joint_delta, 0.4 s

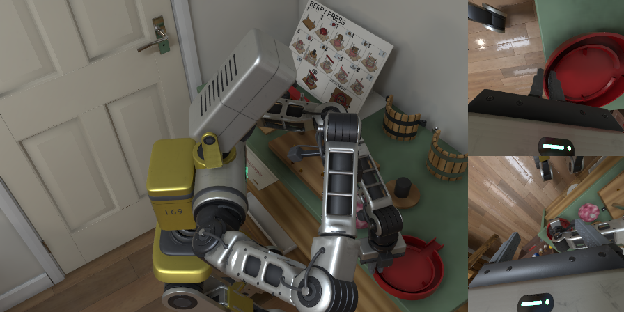R joints 120 43 -71 111 -52 115 -99, 301 -160 371, 0 0 -100, 0 100 0, 110. L joints 93 -14 -111 62 -77 72 -7, 431 -128 37, 0 0 -100, 99 17 0, 12. Torso joints 329. Base. Camera 166 -804 1198, -7 69 -72, 100 1 -9

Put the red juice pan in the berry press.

L481495488491489485500500 B500500500
